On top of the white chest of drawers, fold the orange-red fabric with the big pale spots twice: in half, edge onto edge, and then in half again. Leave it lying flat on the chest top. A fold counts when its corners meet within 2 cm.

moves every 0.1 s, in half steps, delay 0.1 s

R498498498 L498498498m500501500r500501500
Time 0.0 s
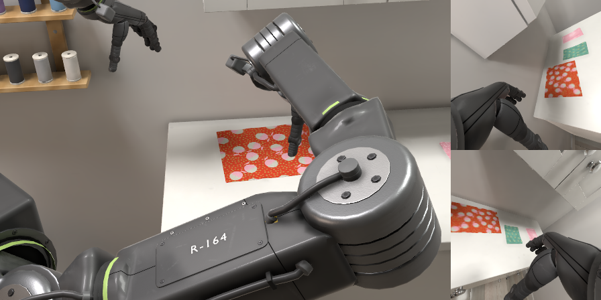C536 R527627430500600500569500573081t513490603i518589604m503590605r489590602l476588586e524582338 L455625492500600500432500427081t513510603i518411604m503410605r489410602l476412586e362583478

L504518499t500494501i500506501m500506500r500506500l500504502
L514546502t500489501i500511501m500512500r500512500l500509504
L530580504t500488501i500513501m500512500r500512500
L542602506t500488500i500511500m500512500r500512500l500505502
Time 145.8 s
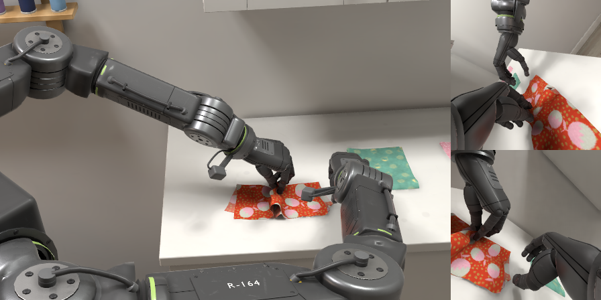C536 R542679462495592538510463592033t513516605i518563606m503562606r490563602l477565592e527628354 L516683469512597520401512504000t512464605i521456606m503455606r490462603l477461592e418616473

R496498501i500499500r500499500l500499500
R495498507496502501500t500495500i500505500m500505500r500505500l500505500
R495498518491502503500t500489500i500510500m500511500r500511500l500510500e493490535
R494498523487504504500t500488500i500512500m500513500r500513500l501509500
R494500527487504504500
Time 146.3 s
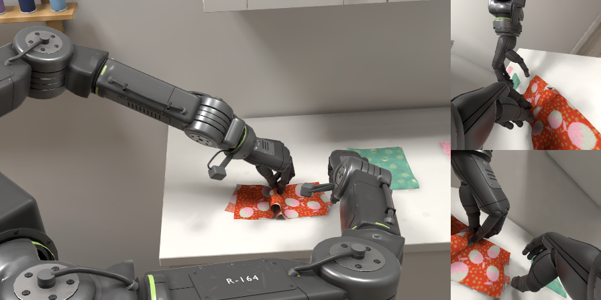C536 R542680464494593535512466593047t512510605i518569606m503569606r490570602l476573592e527627356 L516683469512597520401512504000t512464605i521456606m503455606r490462603l477461592e418616473

R494500527487504504500l500502500 L496498499
R494502527487502504500r500501500l500503499
R494500527487502504500
R494502527487504504500
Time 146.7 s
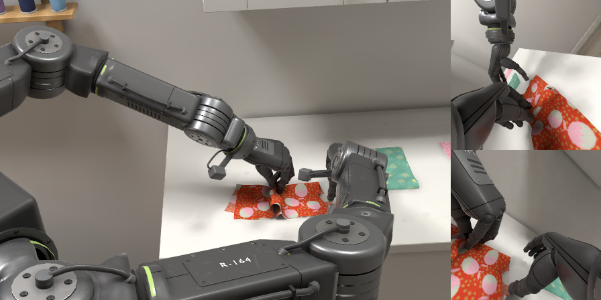C536 R541680470491596527514474596059t512504605i518575606m503576606r490576602l477576591e524626366 L516683469512597520401512504000t512464605i521456606m503455606r490462603l477461592e418616473

R494502527485504504500
R494504525487504504500
R491512517491502503500
R491520507
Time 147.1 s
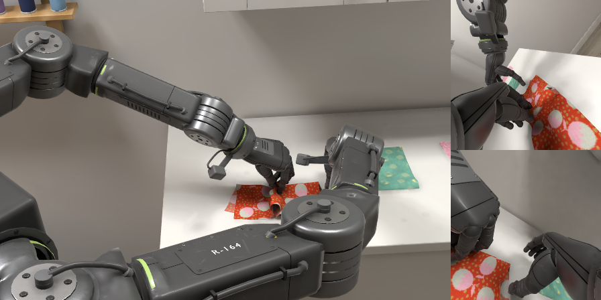C536 R541681474489597520517482597059t512504605i518575606m503576606r490576602l477577591e521625372 L516683469512597520401512504000t512464605i521456606m503455606r490462603l477461592e418616473

R492518499
hold
hold
hold
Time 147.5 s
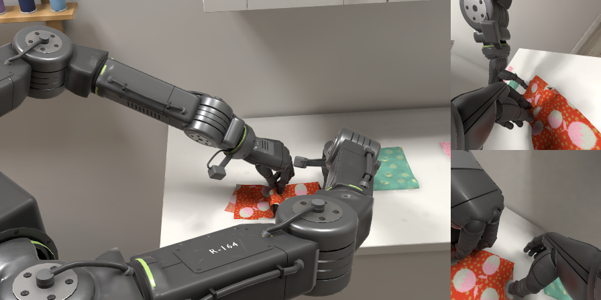C536 R540684474489597520517482597059t512504605i518575606m503576606r490576602l477577591e519627374 L516683469512597520401512504000t512464605i521456606m503455606r490462603l477461592e418616473

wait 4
R490498497
R485500494
R479500491
R480500487
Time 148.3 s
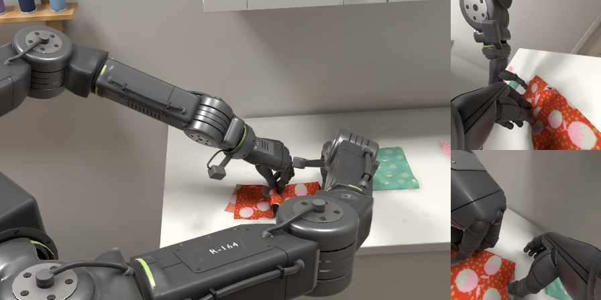C536 R539684474489597520517482597059t512504605i518575606m503576606r490576602l477577591e520627374 L516683469512597520401512504000t512464605i521456606m503455606r490462603l477461592e418616473

R482498483
R489498480
R497498477
R501498478
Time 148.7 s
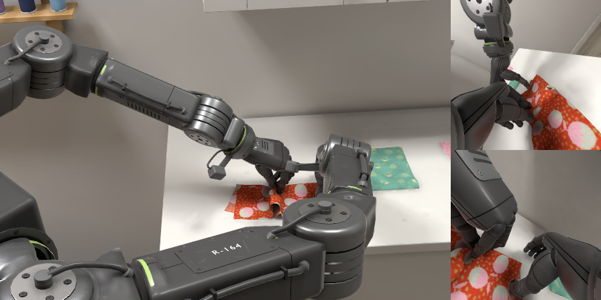C536 R537684472489597520517482597059t512504605i518575606m503576606r490576602l477577591e522625371 L516683469512597520401512504000t512464605i521456606m503455606r490462603l477461592e418616473

R503498482
hold
hold
hold
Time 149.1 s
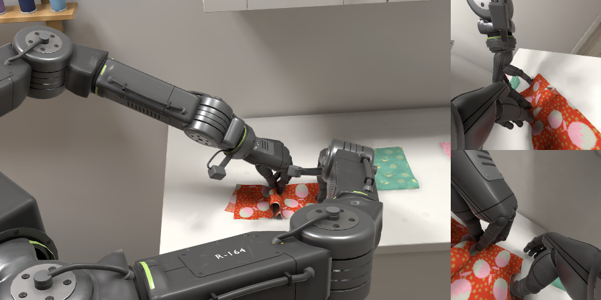C536 R538684469489597520517482597059t513504605i518575606m503576606r490576602l477577591e523625368 L516683469512597520401512504000t512464605i521456606m503455606r490462603l477461592e418616473

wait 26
R497498495
R499498494
R499498492
R501500492
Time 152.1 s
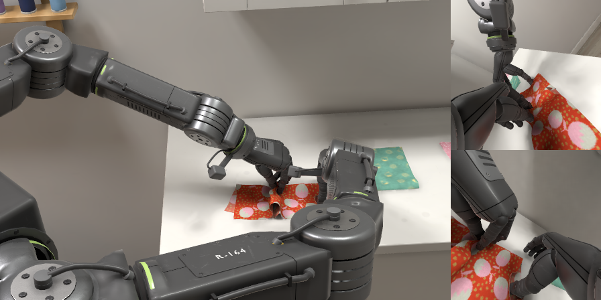C536 R538684468489597520517482597059t513504605i518575606m503576606r490576602l477577591e523625367 L516683469512597520401512504000t512464605i521456606m503455606r490462603l477461592e418616473

R503498492
R503498494
R503496494t500499500e499496504
R503494496
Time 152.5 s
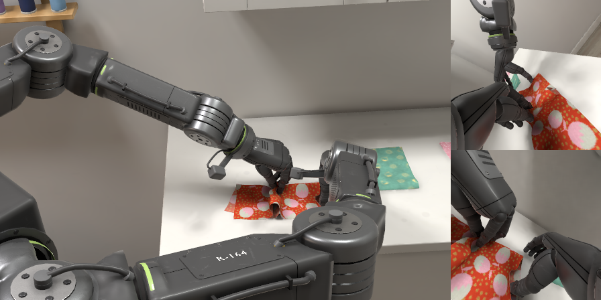C536 R538684467489597520517482597059t513504605i518575606m503576606r490576602l477577591e524625367 L516683469512597520401512504000t512464605i521456606m503455606r490462603l477461592e418616473

R503494496
R503492496
R503494494
R503494494
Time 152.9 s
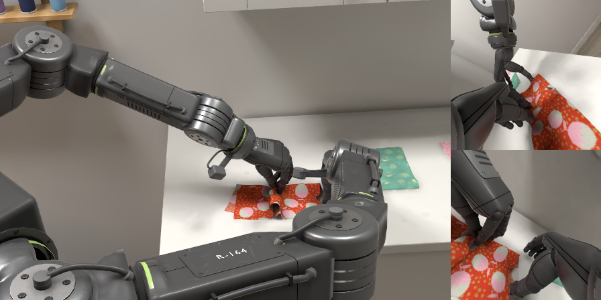C536 R539684467489597520517482597060t513503605i518575606m503576606r490576602l477577591e524624366 L516683469512597520401512504000t512464605i521456606m503455606r490462603l477461592e418616473

R503496496
hold
hold
hold
